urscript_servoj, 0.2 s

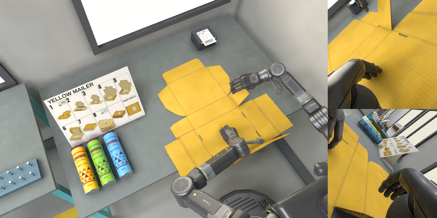R joints 57 25 -32 50 96 -71 -87, 630 -167 873, 27 33 -90, 11 92 37, 57, tips 15 3 124, 21 76 126, 4 74 125, -12 75 122, -27 90 109. L joints 57 24 -83 109 23 -74 72, 427 -15 797, -1 -8 -100, -96 27 -1, 96, tips 15 12 123, 21 -106 124, 4 -105 125, -13 -107 122, -28 -104 102. Torso joints 287. Base. Camera 95 471 2112, 44 -17 -88, -43 -90 -4
servoj([0.9899, 0.4313, -0.5666, 0.8740, 1.6779, -1.2379, -1.5141]) # right
rq_move(103) # right
set_thumb([0.015, 0.003, 0.124]) # right
set_index([0.021, 0.076, 0.126]) # right
set_middle([0.004, 0.074, 0.125]) # right
set_ring([-0.012, 0.075, 0.122]) # right
set_little([-0.027, 0.090, 0.109]) # right
servoj([0.9936, 0.4250, -1.4519, 1.8966, 0.4045, -1.2930, 1.2568]) # left
rq_move(0) # left
set_thumb([0.015, 0.012, 0.123]) # left
set_index([0.021, -0.106, 0.124]) # left
set_middle([0.004, -0.105, 0.125]) # left
set_ring([-0.013, -0.107, 0.122]) # left
set_little([-0.028, -0.104, 0.102]) # left
set_torso([0.287])
set_base([0.000, 0.000, 0.0000])

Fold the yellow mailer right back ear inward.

servoj([1.0163, 0.4269, -0.6473, 0.9671, 1.5708, -1.2262, -1.4523]) # right
rq_move(117) # right
set_thumb([0.015, 0.004, 0.124]) # right
set_index([0.021, 0.070, 0.126]) # right
set_middle([0.004, 0.069, 0.125]) # right
set_ring([-0.012, 0.070, 0.122]) # right
servoj([0.9934, 0.4210, -1.4527, 1.8669, 0.4536, -1.2763, 1.2331]) # left
set_index([0.021, -0.105, 0.125]) # left
set_middle([0.006, -0.108, 0.126]) # left
